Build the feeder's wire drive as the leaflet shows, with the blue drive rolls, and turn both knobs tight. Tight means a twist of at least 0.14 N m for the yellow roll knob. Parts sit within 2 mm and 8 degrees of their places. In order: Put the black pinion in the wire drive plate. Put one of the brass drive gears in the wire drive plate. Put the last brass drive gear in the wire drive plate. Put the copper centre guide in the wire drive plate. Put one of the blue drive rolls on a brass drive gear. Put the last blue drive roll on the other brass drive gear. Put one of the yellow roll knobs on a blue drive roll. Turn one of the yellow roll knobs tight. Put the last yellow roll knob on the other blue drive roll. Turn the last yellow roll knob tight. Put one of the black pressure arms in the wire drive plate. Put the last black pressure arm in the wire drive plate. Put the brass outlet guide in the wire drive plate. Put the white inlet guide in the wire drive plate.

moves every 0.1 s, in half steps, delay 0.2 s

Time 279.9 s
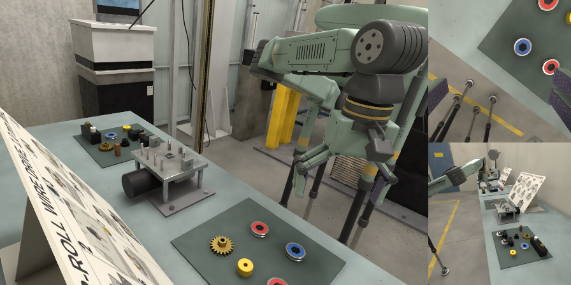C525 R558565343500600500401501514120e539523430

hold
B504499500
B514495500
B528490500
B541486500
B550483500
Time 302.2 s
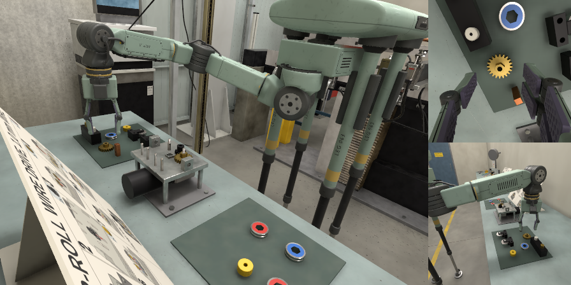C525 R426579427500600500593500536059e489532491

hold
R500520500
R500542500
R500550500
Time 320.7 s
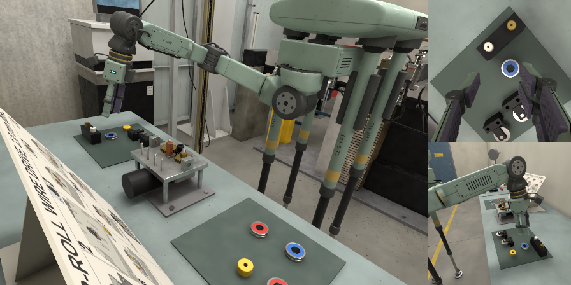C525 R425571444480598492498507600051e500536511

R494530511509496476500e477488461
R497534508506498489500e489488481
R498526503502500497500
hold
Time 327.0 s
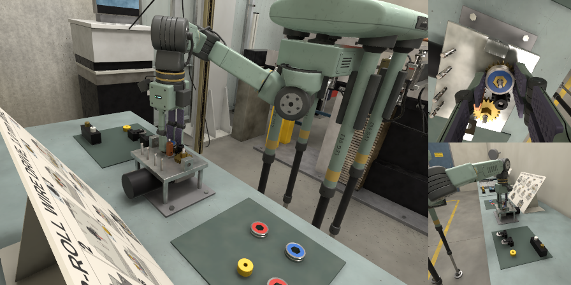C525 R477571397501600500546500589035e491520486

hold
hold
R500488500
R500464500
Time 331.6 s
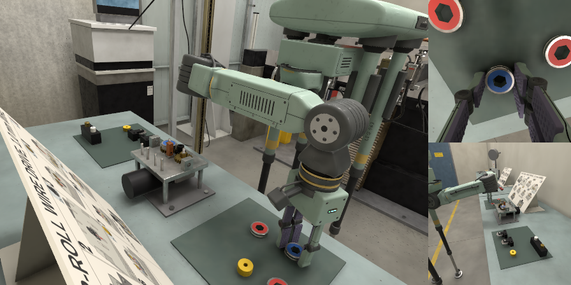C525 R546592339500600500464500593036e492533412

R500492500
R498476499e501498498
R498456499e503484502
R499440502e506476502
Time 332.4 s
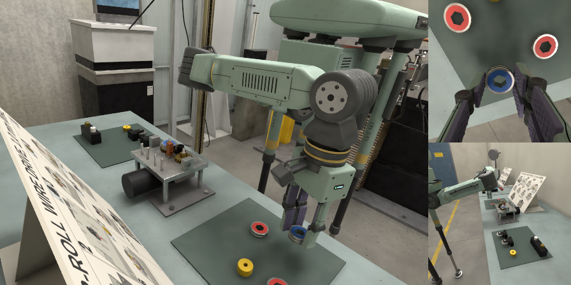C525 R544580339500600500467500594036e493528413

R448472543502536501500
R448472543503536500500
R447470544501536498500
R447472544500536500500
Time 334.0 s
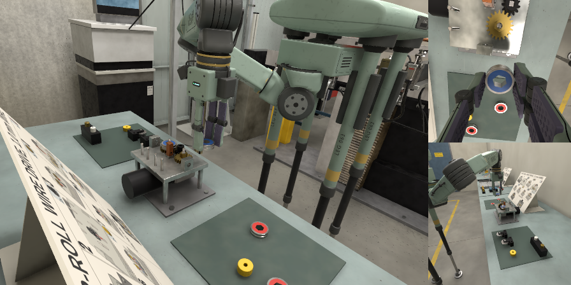C525 R499558377500600499567500574036e488516465

R465512531500526500500
R478522518500516500500
R489524507
R496516502
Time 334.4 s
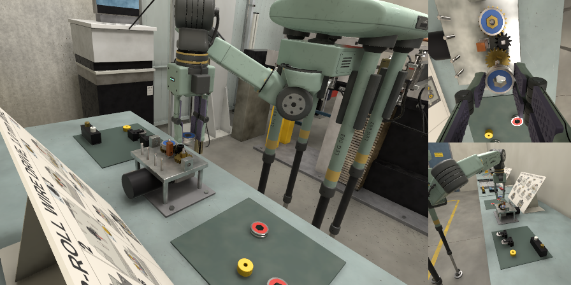C525 R489559386501600499583500556036e489516474

R500508500
hold
hold
hold
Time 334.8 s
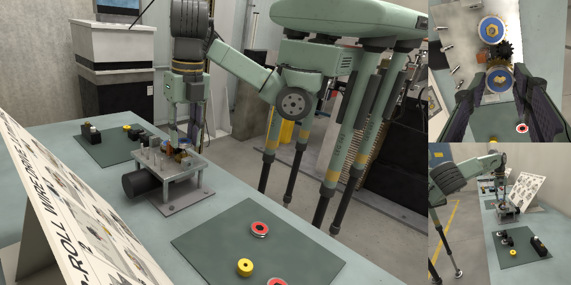C525 R488563387500600500584500554036e489518476

R500512500
R501524498
R501524498
R500516500
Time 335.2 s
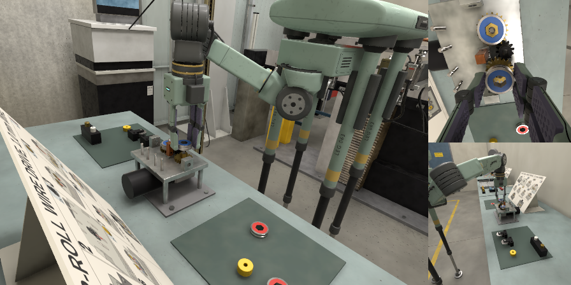C525 R488565387500600500584500554036e489518476

R500512500
R500510500
R500512500
R500512500
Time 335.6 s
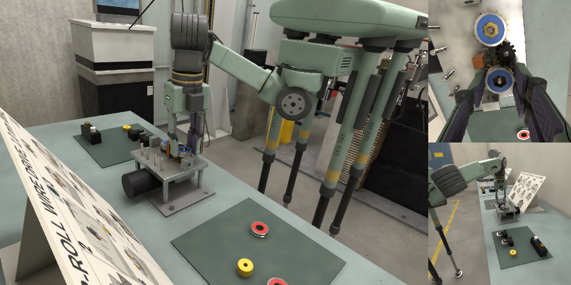C525 R488569386500600500584500554036e488520476

R500508500
hold
hold
R500502500500500500510
R500502500500500500505
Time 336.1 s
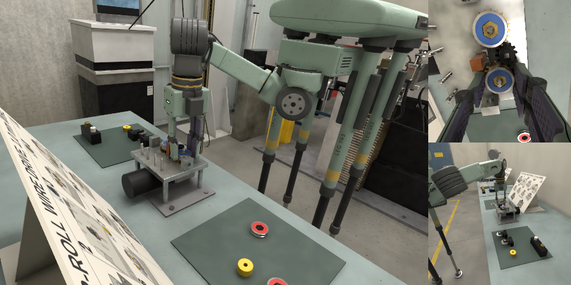C525 R488571386500600500584500554036e488520476

hold
hold
R500486500
R500462500e504490498
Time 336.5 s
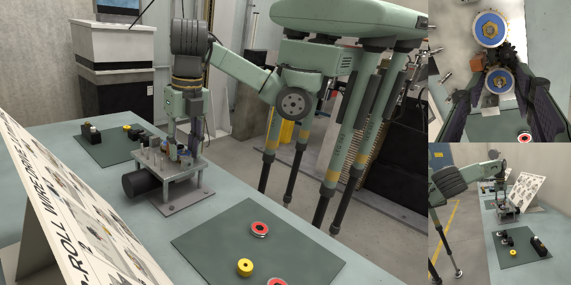C525 R488571386500600500584500555041e488521476

R494446508500496503500e508484503
R483444522500490510500
R470458538499486517500
R460480553500478523500
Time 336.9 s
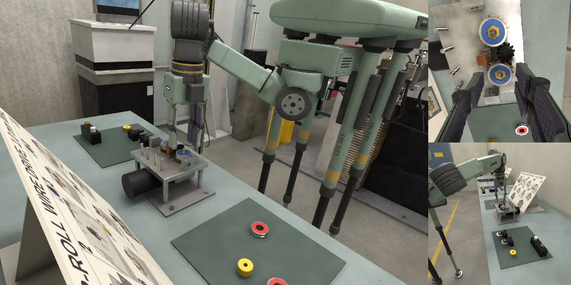C525 R487562388499600500583501556041e489518476

R453494559500474526500
R451498561500474528500
R450498563500474528500e524524570
R451498561499474527500
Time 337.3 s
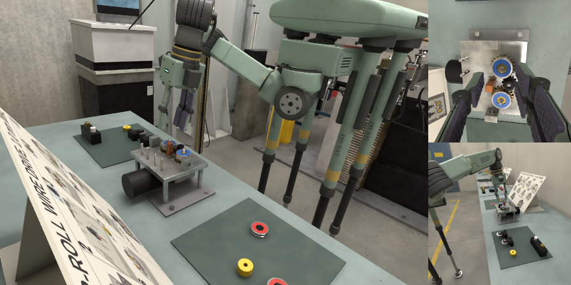C525 R478558399481598497570516569041e493517487

R449500564500472526500
R446504567504472524500
R441510573507470521500
R439518579509468517500
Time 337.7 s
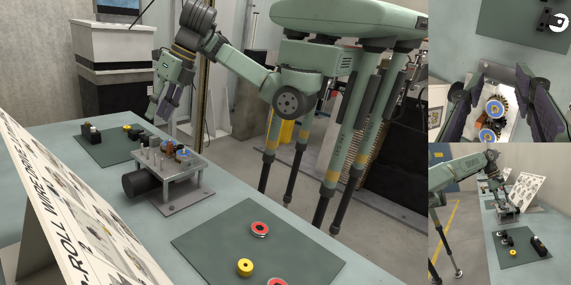C525 R467558413463592491550528582041e499523503

R437524583510466513500
R437530585514468508500
R438532584516468505500
R438534581517468504500
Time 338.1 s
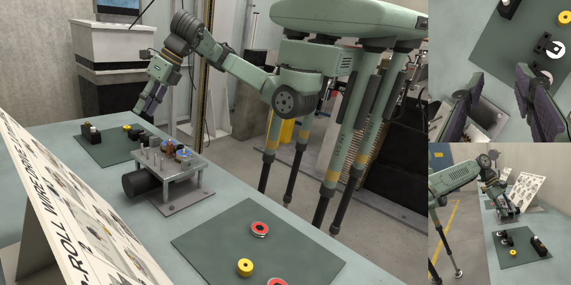C525 R453562431455588487525527593041e508534519

R435534584517468501500
R441534581518468497500
R452532567518474487500
R469528545516482474500
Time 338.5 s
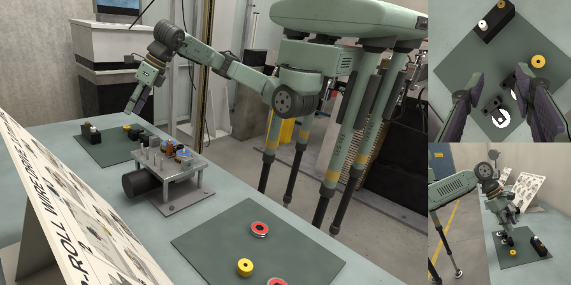C525 R439570449457589487501515599041e515543526

R482522526513488467500
R488520521513492464500
R491520518513494467500
R489524517512492469500
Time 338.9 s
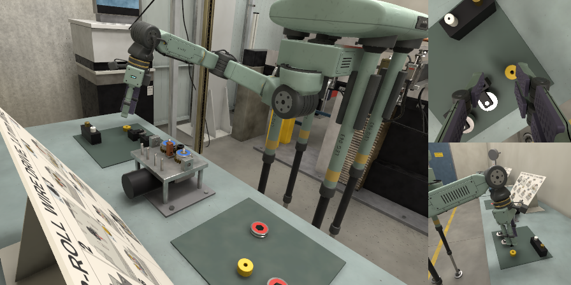C525 R433576459477597492489505599041e511542523

R492530514510494475500e471484466
R497536508507498485500e487484482
R499528504e497494495
R500514500501500498500
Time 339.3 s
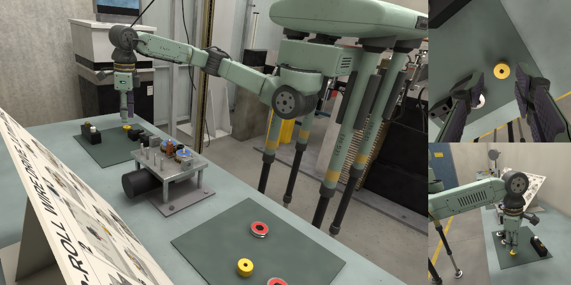C525 R431582462499600499485500599041e504539515

hold
R500500500
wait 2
R500516500
R502528501499500502493
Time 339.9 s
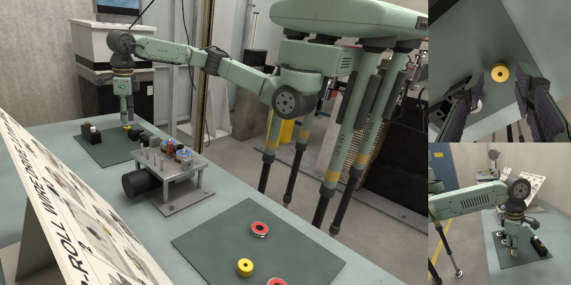C525 R431585463501600500485500599041e503538514

R502528501
R500520500
hold
R500504500
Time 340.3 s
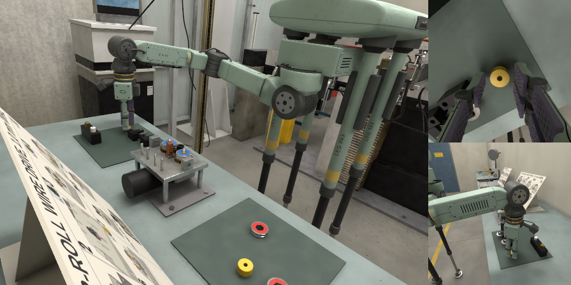C525 R431589463500600500485500599034e503541515

R500500500500500500479
hold
hold
hold
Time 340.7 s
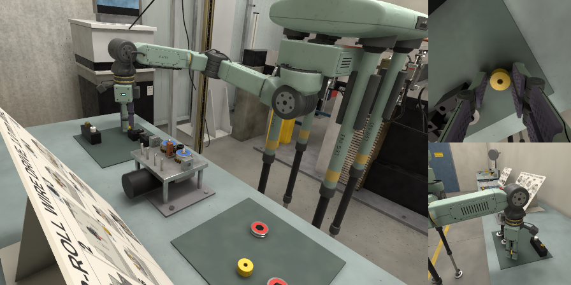C525 R431590463500600500485500599030e503541516

hold
hold
R500498500
R500482500
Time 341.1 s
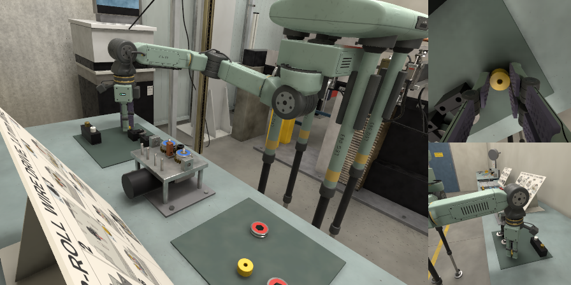C525 R431590463500600500485500599024e503541516

R500462500
R501442498500498500500
R502436497500494500500e500460490
R502460497e502464491
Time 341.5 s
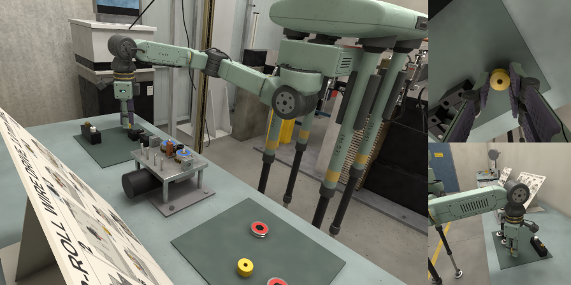C525 R431587463500600500485500599024e503539515

R501486498e501484496
hold
hold
R510490487500484500500
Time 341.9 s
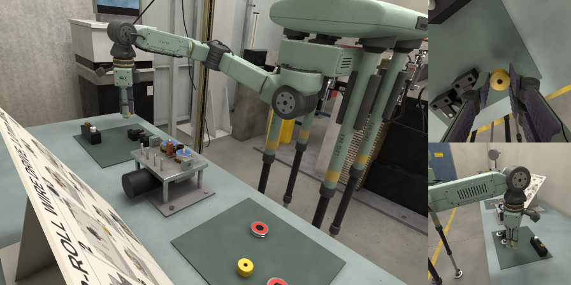C525 R432577462500600500483500598024e504533514

R518480474500468500500
R522478469500464500500
R524482470500462497500
R524486470500462497500
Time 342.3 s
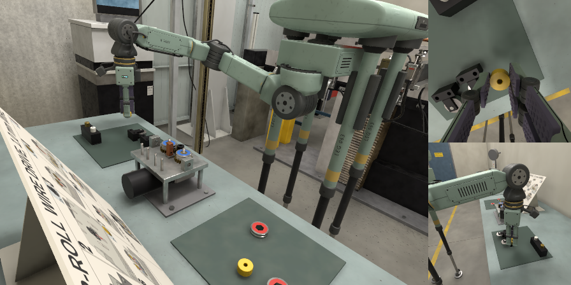C525 R433575459500600500471500596024e504532513

R522486469500462500500e505472494
R523484467500460500500e507470495
R524484470500462500500e501486496
R522486472498464499500
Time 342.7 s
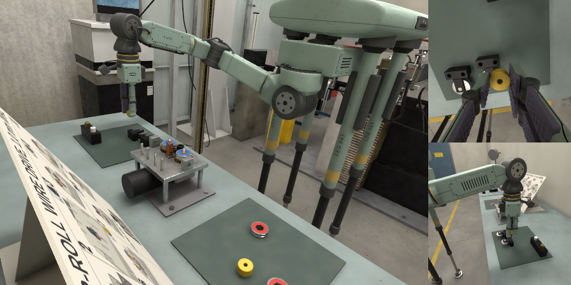C525 R439572452500600500445500583024e504529512

R522486469498462499500
R522486469500462500500
R522486469500462500500
R524486470501462498500
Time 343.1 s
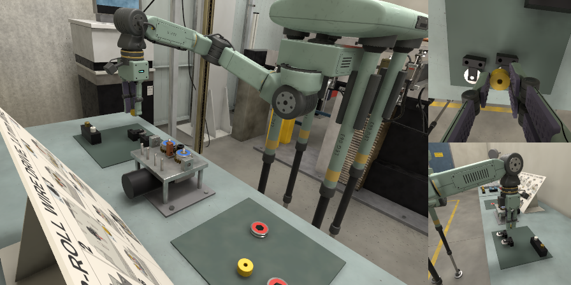C525 R444568446500600500423500564024e503527511

R525484469501462498500
R523484467498462499500
R522486469498462499500
R522486469500462500500
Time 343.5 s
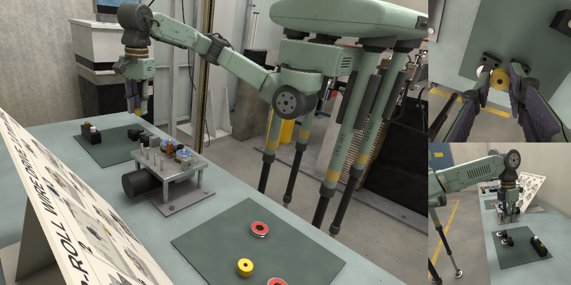C525 R449565439500600501408500539024e502526508

R524484470500462500500
R524484470500462500500e501474486
R522486469500462500500e504468485
R522486469500462500500e497482485
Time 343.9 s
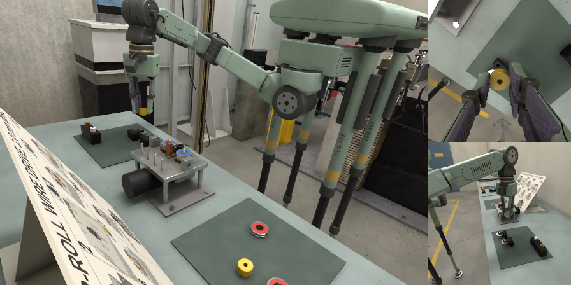C525 R454562432500600500401500510024e500526506

R523486467498462499500
R524486470498462499500
R524486470500462500500
R522488469500462500500
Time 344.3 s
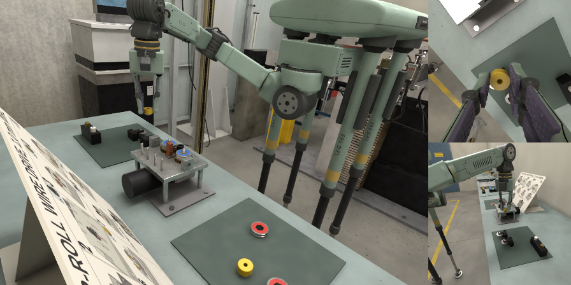C525 R459559425500600500402500481024e499522502

R522492469501462498500
R524496470501462498500
R524498470500462500500
R522500469498462499500
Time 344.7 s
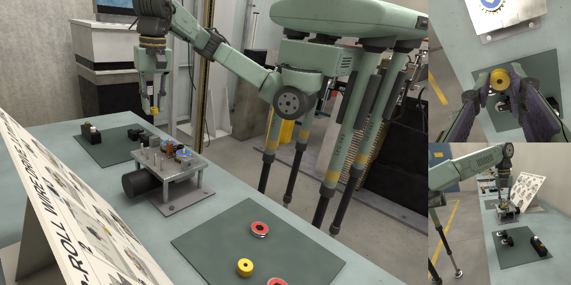C525 R464556419500600500412500453024e496522498

R523500467498462499500e495490483
R522500469500462500500e502474484
R524500470500462500500e497486482
R524502470500462500500
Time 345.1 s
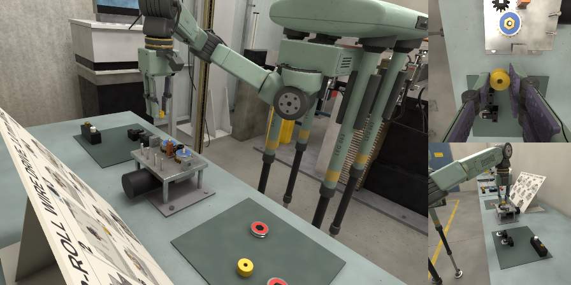C525 R469556412501600500429501430024e494522494

R522502469500462500500
R523500467500462500500
R525500469498462499500
R524500470500462500500
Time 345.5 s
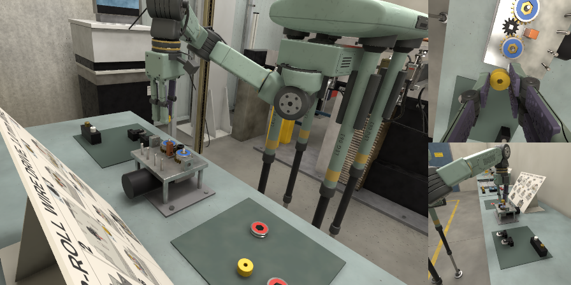C525 R474556405500600501452501412024e492521489

R521502471500462500500
R522502469500464500500
R522502469500464500500
R522500469500462500500e494496475
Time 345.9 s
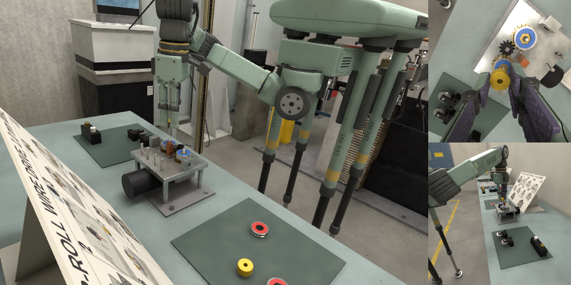C525 R479556398500600500480500402024e489523483

R524500470498462499500e505476481
R522502472500464500500e502482481
R521506473500466500500e495498478
R513516480498476499500
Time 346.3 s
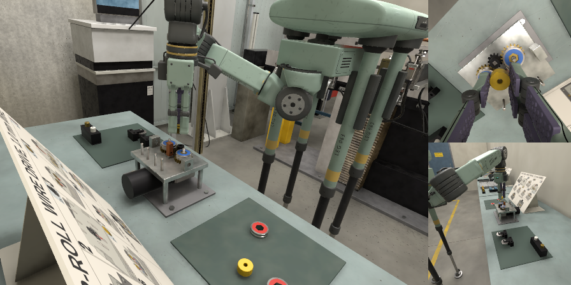C525 R484557391500600500509500400024e488521478

R507524488498486499500
R504522495
R501516498
hold
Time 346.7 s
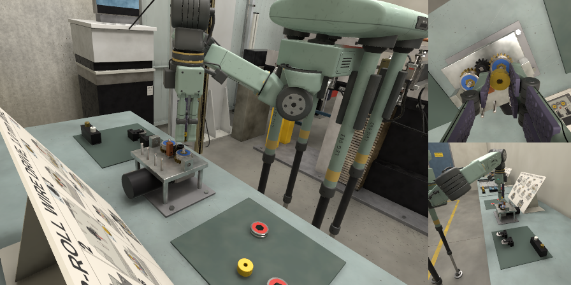C525 R488560387500600500527500404024e486523474

hold
hold
R500506500
R499512502
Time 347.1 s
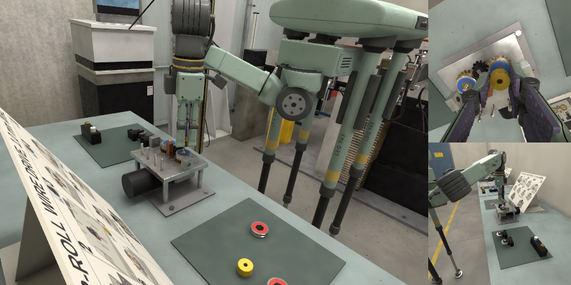C525 R488562387500600500528500404024e486524474

R499512502
R500508500
R500508500
R500510500
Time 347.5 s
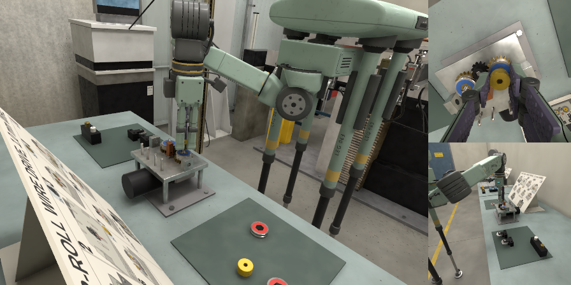C525 R488564387500600500528500404024e486525474

hold
hold
R500502500502542501500
R500502500502584501500
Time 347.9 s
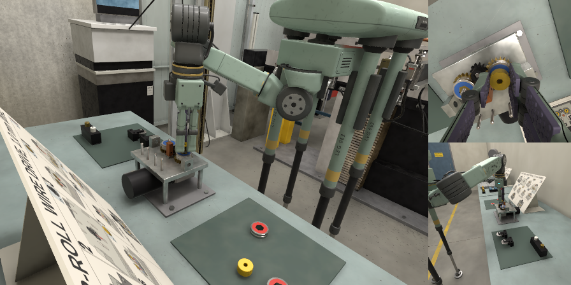C525 R488565387500600500528500404024e486525475

R500502500500600500500
R499502502500600500500
R499502502502602501500e509482502
R499502502502594501500
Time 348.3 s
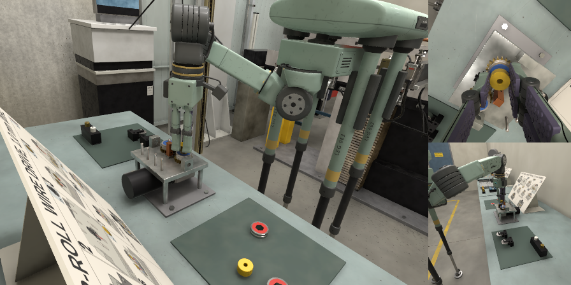C525 R488565387500600500469500405024e488520476

R499502502500558500500
R499502502500520500510e500498500
R499502502502502501506
hold
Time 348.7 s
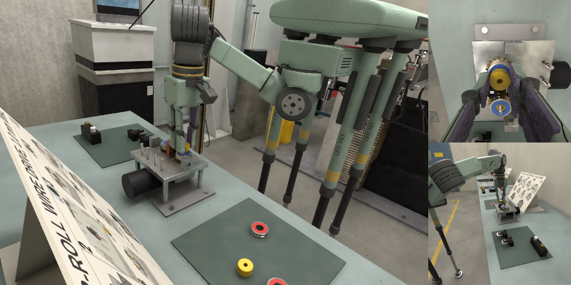C525 R488565387500600500424500435024e490516476

hold
R501498498500492500500
R501498498500454500500
R501500498500412500500
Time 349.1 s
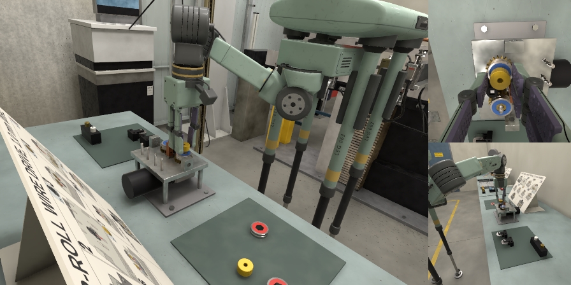C525 R488565387499600501424500434030e490516476

R500500500501394498500
R500500500501390498500
R500500500500390500500e491522495
R501500498500388500500e498506499
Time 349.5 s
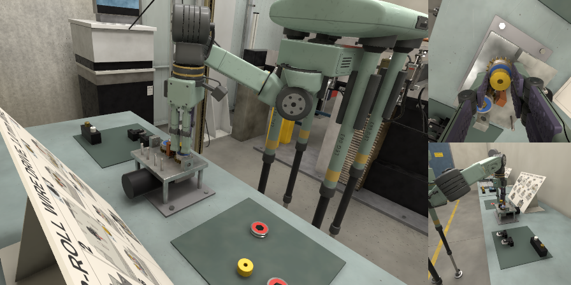C525 R488565387500600500478500402030e487523475

R500500500500390500500e502496501
R500500500500396500500e500500500
R500500500500438500500
R500500500500478500500
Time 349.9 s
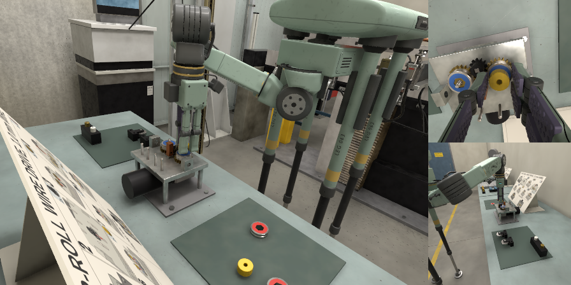C525 R488565387500600500558500419030e485526474

R500500500
R500500500500500500482
hold
hold
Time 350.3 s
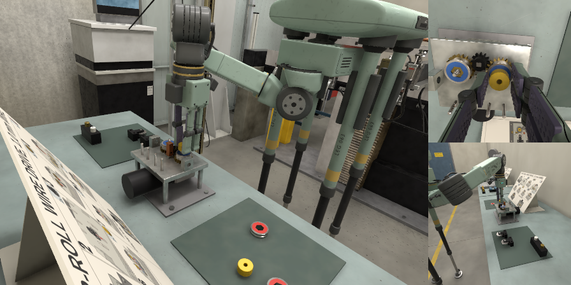C525 R488565387500600499573500431030e485527474

hold
hold
hold
R501500498500508500500
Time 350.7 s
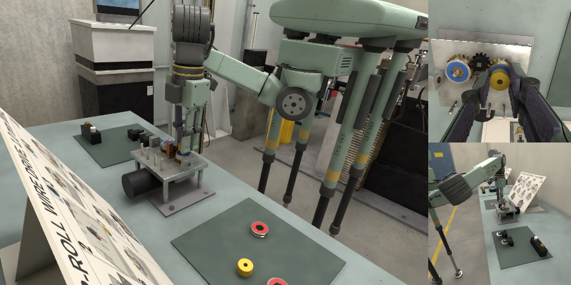C525 R488565387500600500573500431024e485527474

R501500498500548500500
R501500498500588500500e517460508
R500500500500608500500
R500500500500610500500
